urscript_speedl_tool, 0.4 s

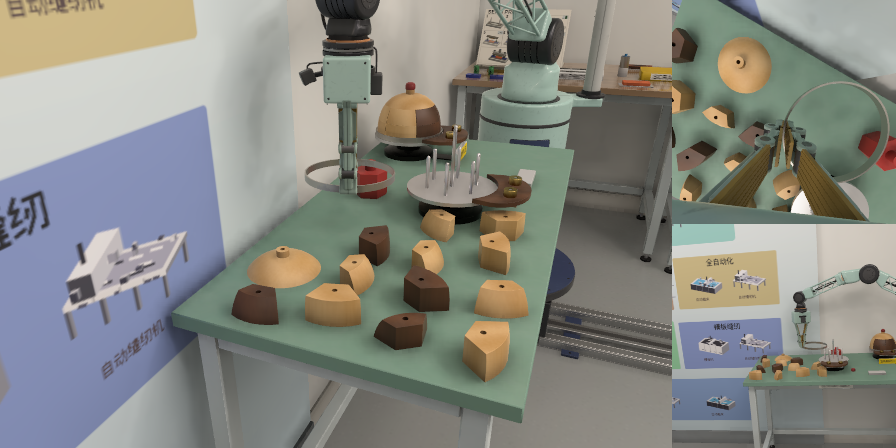R 15 386 1003, -1 100 -1, 6 2 100, 4. Base. Camera 512, -1 43 90, 100 2 0

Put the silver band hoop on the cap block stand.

speedl(in_tool([-0.151, 0.038, -0.195, 0.00, 0.00, 0.00]), a=5)
rq_move(255)
set_base([0.000, 0.000, 0.000])
